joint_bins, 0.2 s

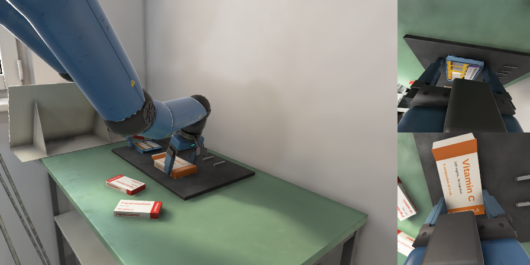R joints -27 30 57 20 -78 -66, 552 108 32, 0 38 -93, 100 0 0, 83. L joints 28 43 35 19 -89 56, 582 406 31, -2 -37 -93, 100 -5 0, 94. Torso joints 721. Base. Camera 27 -622 405, 61 74 -28, 77 -63 2

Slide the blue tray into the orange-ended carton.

128 128 128 128 128 128 220 128 128 127 128 128 128 206 128 128 128 128
